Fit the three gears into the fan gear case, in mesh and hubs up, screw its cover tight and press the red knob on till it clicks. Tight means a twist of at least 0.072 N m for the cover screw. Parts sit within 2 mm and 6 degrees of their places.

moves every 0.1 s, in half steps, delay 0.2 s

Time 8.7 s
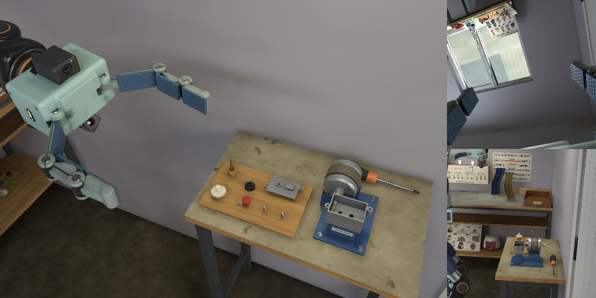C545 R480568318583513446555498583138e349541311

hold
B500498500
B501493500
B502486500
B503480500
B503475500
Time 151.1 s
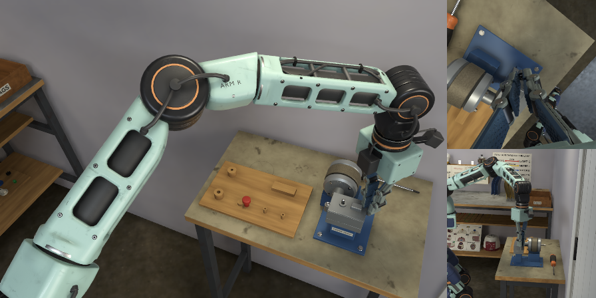C545 R563664367501600500535500406007e476580357

R497500500500552500500
R497500500500532500500
hold
hold
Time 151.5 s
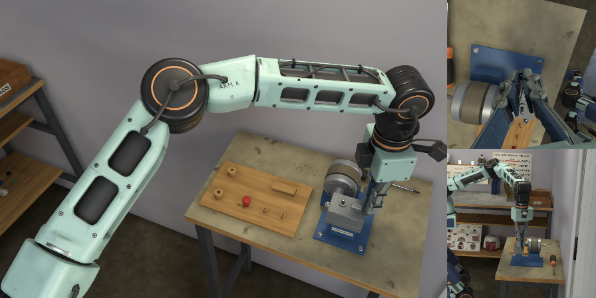C545 R563664367501600500498500400007e476582359

R497502500501540501500
R497502500501578501500
R497502500501592501500
R497502500501578501515e499518510
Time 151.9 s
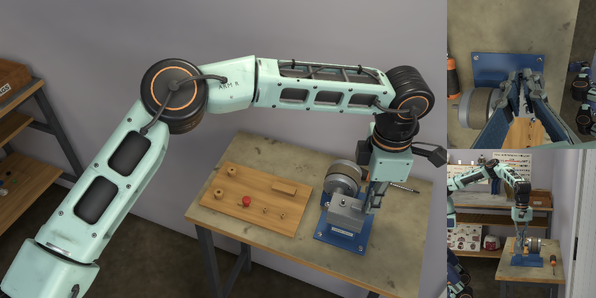C545 R563664367501600500476500403007e476583359

R499502499500504500505
R500500500497426500500
R500502500497390500500e506484489
R501500501499382501500
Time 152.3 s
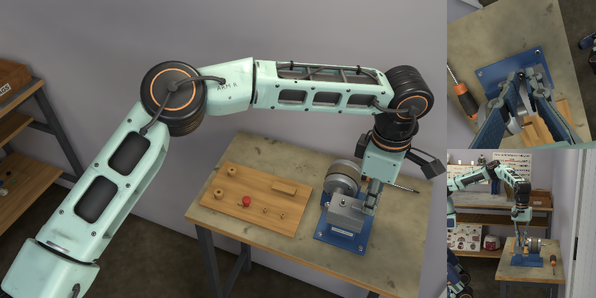C545 R562664367501600500454500411012e475585361

R500500500499380501500e504482487
R501500499499390499500
R500500500499432499500
hold
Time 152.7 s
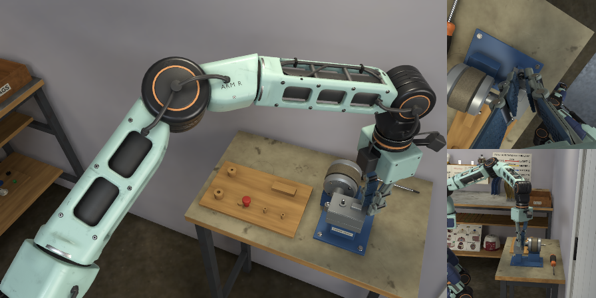C545 R563664367500600500540500408013e476581358

hold
hold
R499500499500502500487
R499500499500504500500
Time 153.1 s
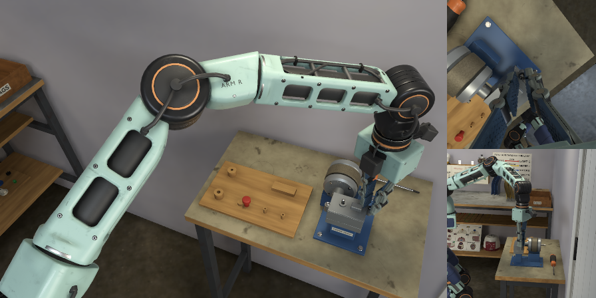C545 R563664367500600500557500418013e476579357

hold
R499500501500508500500
R497500500501526501500
R499500501501544501500
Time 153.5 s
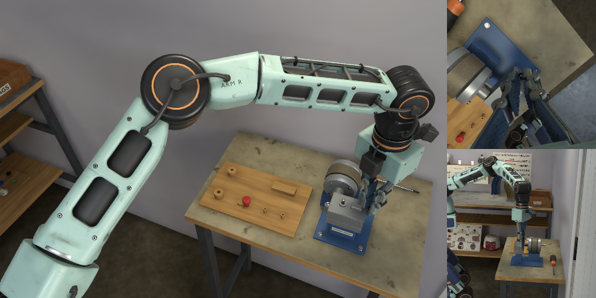C545 R563664367501600500555500417008e476579357

R500500500500500500500
hold
hold
hold
